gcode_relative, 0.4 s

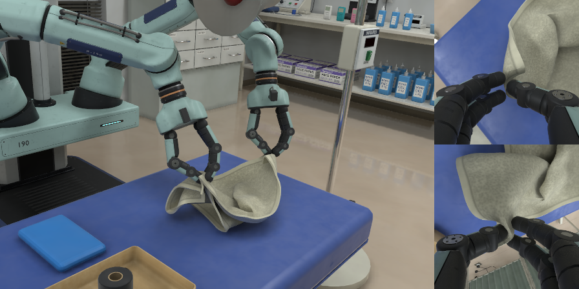R 781 -54 142, 47 7 -88, 41 87 28, 0, tips 0 -9 174, 15 16 176, -15 10 178. L 777 226 129, 33 -16 -93, -62 -78 -8, 0, tips 0 11 174, 15 -10 176, -15 -12 177. Camera 1395 -732 569, -60 71 -36, 74 66 7

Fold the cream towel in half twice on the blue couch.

G4 P0
